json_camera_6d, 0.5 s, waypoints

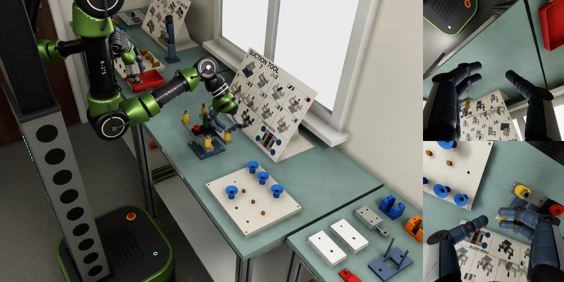R 51 -33 1324, 5 80 60, -87 -27 42, 16, tips 0 -17 129, 12 16 130, -12 16 130. L -297 -268 1571, 25 69 68, 16 -73 67, 42, tips 0 30 145, 12 -29 146, -12 -29 146. Base. Camera 970, -1 -78 -63
{"right": {"position": [0.051, -0.033, 1.324], "rotation": [-0.499, 0.539, -0.678, -0.865, -0.267, 0.425], "gripper": 0.016, "thumb": [0.000, -0.017, 0.129], "index": [0.012, 0.016, 0.130], "middle": [-0.012, 0.016, 0.130]}, "left": {"position": [-0.297, -0.268, 1.571], "rotation": [-0.955, 0.055, 0.293, 0.163, -0.726, 0.668], "gripper": 0.042, "thumb": [0.000, 0.030, 0.145], "index": [0.012, -0.029, 0.146], "middle": [-0.012, -0.029, 0.146]}, "base": [0.000, 0.000, 0.000]}

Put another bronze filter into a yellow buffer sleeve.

{"right": {"position": [0.109, 0.113, 1.258], "rotation": [-0.746, 0.417, -0.519, -0.664, -0.416, 0.621], "gripper": 0.016, "thumb": [0.000, -0.017, 0.129], "index": [0.012, 0.016, 0.130], "middle": [-0.012, 0.016, 0.130]}, "left": {"position": [-0.297, -0.268, 1.571], "rotation": [-0.955, 0.054, 0.292, 0.163, -0.726, 0.668], "gripper": 0.042, "thumb": [0.000, 0.030, 0.145], "index": [0.012, -0.028, 0.146], "middle": [-0.012, -0.028, 0.146]}, "base": [0.000, 0.000, 0.000]}
